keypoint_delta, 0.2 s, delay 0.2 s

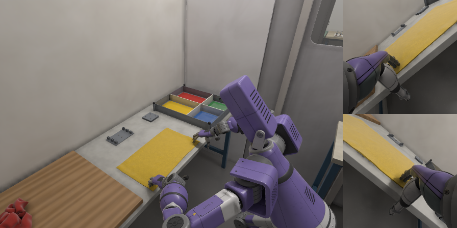R 183 952 1139, -14 99 8, -87 -16 47, 91, tips 15 -6 124, 21 100 125, 4 101 125, -13 100 122. L -82 952 767, -12 99 11, 69 16 -71, 91, tips 15 5 125, 21 -100 125, 4 -101 125, -13 -99 122. Base. Camera 1760, -1 52 85, 100 2 0

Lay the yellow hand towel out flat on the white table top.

R533502478498499500506502496t500500500i499500500m500499500r500500500 L525502481500499502505502495t500501500i500502501m500503501r500500500 B500500500
